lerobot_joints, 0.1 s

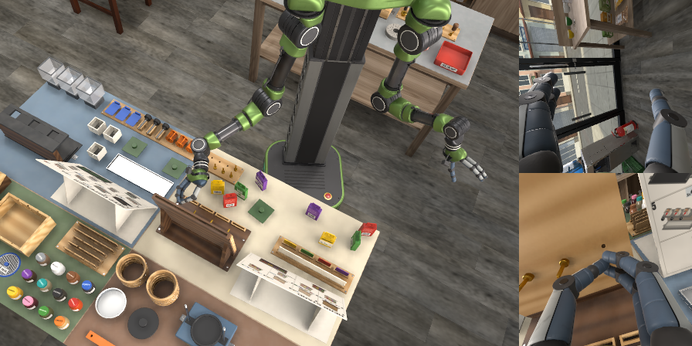R joints 55 10 69 91 -60 12, 550 -637 954, 80 -52 -30, -59 -77 -23, 0, tips 0 -3 143, 12 4 145, -12 3 146. L joints 40 -6 127 0 -100 0, 443 522 1060, 67 56 -50, -38 -32 -87, 126, tips 0 75 145, 12 -74 147, -12 -74 147. Torso joints 726. Base. Camera 1331 -445 2602, -49 6 -87, -1 100 8
{"right_j1.pos": 55.0, "right_j2.pos": 10.2, "right_j3.pos": 69.2, "right_j4.pos": 90.8, "right_j5.pos": -60.2, "right_j6.pos": 12.4, "right_grip.pos": 0, "right_thumb_x.pos": 0.0, "right_thumb_y.pos": -3.2, "right_thumb_z.pos": 143.3, "right_index_x.pos": 11.5, "right_index_y.pos": 4.1, "right_index_z.pos": 144.8, "right_middle_x.pos": -11.5, "right_middle_y.pos": 2.7, "right_middle_z.pos": 145.6, "left_j1.pos": 39.9, "left_j2.pos": -6.1, "left_j3.pos": 126.7, "left_j4.pos": 0.0, "left_j5.pos": -100.2, "left_j6.pos": -0.1, "left_grip.pos": 100, "left_thumb_x.pos": 0.0, "left_thumb_y.pos": 75.2, "left_thumb_z.pos": 145.4, "left_index_x.pos": 11.5, "left_index_y.pos": -74.1, "left_index_z.pos": 146.5, "left_middle_x.pos": -11.5, "left_middle_y.pos": -74.1, "left_middle_z.pos": 146.5, "t1.pos": 725.8, "forward.pos": 0.0, "left.pos": 0.0, "turn_left.pos": 0.0}

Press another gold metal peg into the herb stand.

{"right_j1.pos": 55.0, "right_j2.pos": 5.1, "right_j3.pos": 80.2, "right_j4.pos": 82.6, "right_j5.pos": -59.7, "right_j6.pos": 27.6, "right_grip.pos": 0, "right_thumb_x.pos": 0.0, "right_thumb_y.pos": -9.7, "right_thumb_z.pos": 143.8, "right_index_x.pos": 11.5, "right_index_y.pos": 10.1, "right_index_z.pos": 145.8, "right_middle_x.pos": -11.5, "right_middle_y.pos": 8.7, "right_middle_z.pos": 145.6, "left_j1.pos": 40.0, "left_j2.pos": -6.1, "left_j3.pos": 126.7, "left_j4.pos": 0.0, "left_j5.pos": -100.2, "left_j6.pos": -0.1, "left_grip.pos": 100, "left_thumb_x.pos": 0.0, "left_thumb_y.pos": 75.2, "left_thumb_z.pos": 145.4, "left_index_x.pos": 11.5, "left_index_y.pos": -74.1, "left_index_z.pos": 146.5, "left_middle_x.pos": -11.5, "left_middle_y.pos": -74.1, "left_middle_z.pos": 146.5, "t1.pos": 725.8, "forward.pos": 0.0, "left.pos": 0.0, "turn_left.pos": 0.0}
